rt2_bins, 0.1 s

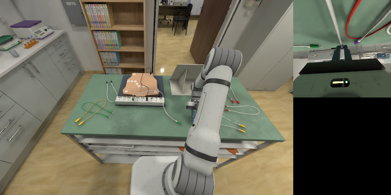R 392 -166 28, -78 10 -62, -13 -99 0, 12. Base. Head 0 48. Camera 3 150 690, 67 0 -74, 0 -100 0

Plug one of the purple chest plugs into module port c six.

0 130 126 139 126 118 127 255 128 128 128 128 128
